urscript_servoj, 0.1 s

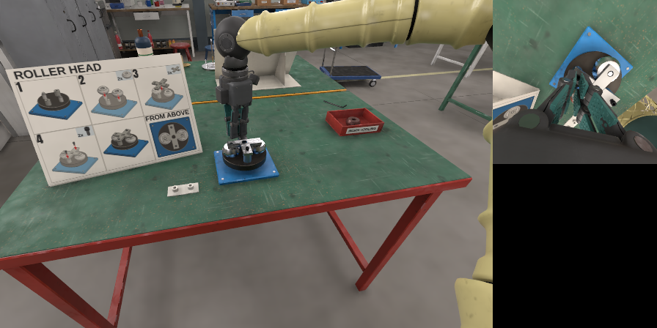R joints 128 32 63 103 -59 -79 -52, 699 -65 922, 0 0 -100, -92 -40 0, 8. Torso joints 404. Camera 135 -13 1263, 76 -11 -64, -14 -99 0
servoj([2.2350, 0.5525, 1.1062, 1.8005, -1.0353, -1.3871, -0.9150])
rq_move(237)
set_torso([0.404])

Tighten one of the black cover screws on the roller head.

servoj([2.2841, 0.5185, 1.0316, 1.7881, -0.9983, -1.3415, -0.4677])
rq_move(255)
set_torso([0.405])
